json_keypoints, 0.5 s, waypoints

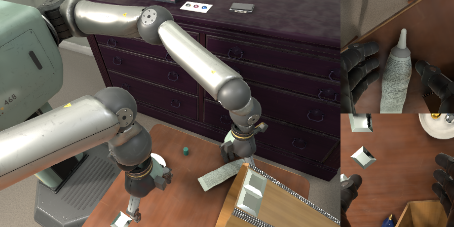R 555 -63 123, 0 0 -100, 0 100 0, 100, tips 0 -60 145, 23 58 147, 0 58 147, -23 58 147. L 724 181 21, 8 -5 -100, 81 -58 9, 50, tips 0 35 145, 23 -33 147, 0 -33 147, -23 -33 147. Camera 757 -224 698, -37 56 -75, 88 47 -8
{"right": {"points": [555.7, -63.0, 242.8, 555.4, -123.3, 122.9, 555.4, -3.1, 122.7], "thumb": [0.0, -59.8, 145.2], "index": [23.0, 58.1, 146.8], "middle": [0.0, 58.1, 146.8], "ring": [-23.0, 58.1, 146.8]}, "left": {"points": [714.2, 187.2, 140.8, 752.3, 161.2, 24.6, 695.3, 201.6, 18.1], "thumb": [0.0, 35.0, 144.9], "index": [23.0, -32.9, 146.7], "middle": [0.0, -32.9, 146.7], "ring": [-23.0, -32.9, 146.7]}}

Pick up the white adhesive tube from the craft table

{"right": {"points": [555.2, -63.0, 243.4, 555.1, -117.1, 123.4, 555.1, -9.2, 123.3], "thumb": [0.0, -51.6, 145.2], "index": [23.0, 51.1, 146.8], "middle": [0.0, 51.1, 146.8], "ring": [-23.0, 51.1, 146.8]}, "left": {"points": [715.3, 187.5, 136.3, 743.4, 168.4, 17.3, 693.6, 203.7, 15.5], "thumb": [0.0, 30.0, 144.9], "index": [23.0, -27.9, 146.7], "middle": [0.0, -27.7, 146.7], "ring": [-23.0, -28.9, 146.7]}}
